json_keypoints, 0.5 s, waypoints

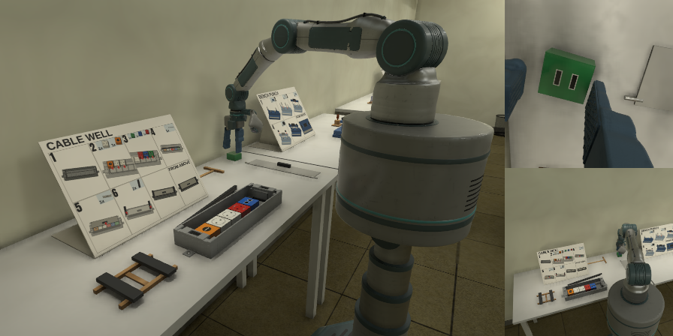R 748 -78 50, -1 0 -100, -100 -9 1, 58. Base. Camera -299 871 469, 67 -66 -34, -70 -71 0
{"arm": {"points": [748.9, -78.7, 169.9, 787.1, -74.5, 49.7, 709.3, -81.8, 50.2]}, "base": [0.0, 0.0, 0.000]}

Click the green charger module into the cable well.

{"arm": {"points": [748.6, -84.0, 146.5, 786.8, -79.6, 26.3, 709.0, -87.0, 26.7]}, "base": [0.1, -0.2, 0.000]}
